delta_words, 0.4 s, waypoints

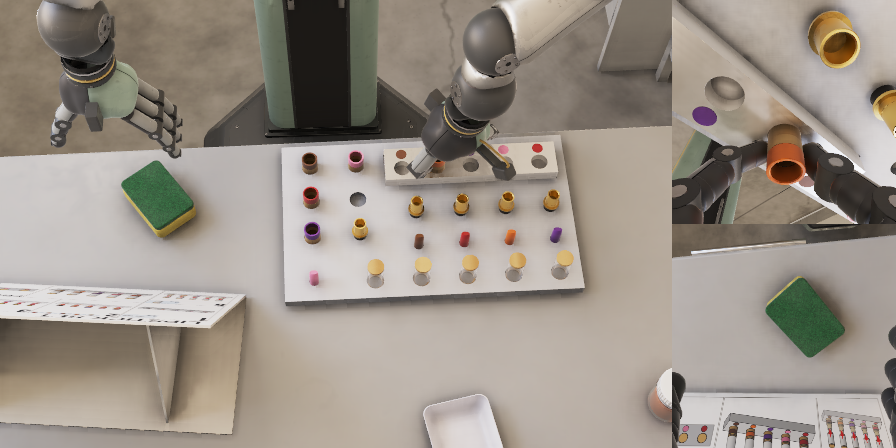R -302 1179 738, 0 100 0, 100 0 3, 126, tips 0 -75 145, 23 74 147, 0 74 147, -23 74 147. L 113 1305 775, -18 97 17, -74 -2 -67, 16, tips 0 18 144, 23 -91 138, 0 -16 146, -23 -91 138. Base. Camera 2255, -2 89 46, 100 2 0

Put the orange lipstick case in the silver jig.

R right 0 tipaway 0 L left 1 down 9 away 1 tipaway 0 close 15t500496499i500500500m500504499r500500500 B500500500
